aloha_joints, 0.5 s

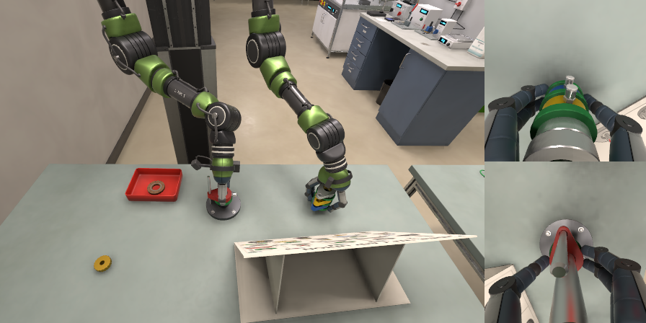R joints -40 11 71 -36 -62 -115, 491 50 919, 0 -1 -100, -97 23 0, 47, tips 0 -32 145, 12 32 147, -12 33 147. L joints 15 10 66 -14 -38 -152, 560 357 879, 3 -7 -100, 83 56 -1, 49, tips 0 33 145, 12 -33 146, -12 -34 146. Torso joints 842. Base. Camera 919 -17 1482, -68 19 -70, 24 97 4
[0.264, 0.180, 1.150, -0.243, -0.666, -2.649, 0.39, 0.000, 0.033, 0.145, 0.012, -0.033, 0.146, -0.012, -0.034, 0.146, -0.702, 0.199, 1.245, -0.632, -1.077, -2.012, 0.37, 0.000, -0.032, 0.145, 0.012, 0.032, 0.147, -0.012, 0.033, 0.147, 0.842, 0.000, 0.000, 0.000]

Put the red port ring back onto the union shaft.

[0.264, 0.180, 1.154, -0.242, -0.670, -2.651, 0.27, 0.000, 0.018, 0.142, 0.012, -0.021, 0.144, -0.012, -0.021, 0.144, -0.703, 0.201, 1.237, -0.634, -1.076, -2.009, 0.58, 0.000, -0.046, 0.145, 0.012, 0.045, 0.147, -0.012, 0.044, 0.147, 0.842, 0.000, 0.000, 0.000]
